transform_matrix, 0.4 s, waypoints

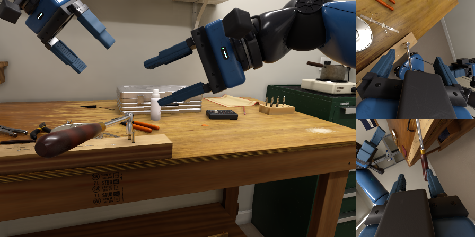R 463 166 196, 42 81 -41, -32 -29 -90, 52. L 640 268 233, 2 -69 -72, -65 -56 52, 94. Camera 75 265 243, 92 -31 -26, -31 -95 3
right matrix: 0.847 -0.320 0.424 0.463 -0.514 -0.291 0.807 0.166 -0.135 -0.902 -0.411 0.196; gripper: 0.052
left matrix: 0.760 -0.649 0.025 0.640 -0.454 -0.558 -0.694 0.268 0.465 0.517 -0.719 0.233; gripper: 0.094

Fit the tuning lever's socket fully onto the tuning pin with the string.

right matrix: 0.844 -0.333 0.420 0.463 -0.515 -0.291 0.806 0.166 -0.146 -0.897 -0.417 0.198
left matrix: 0.759 -0.650 0.023 0.640 -0.459 -0.560 -0.690 0.268 0.461 0.513 -0.724 0.232
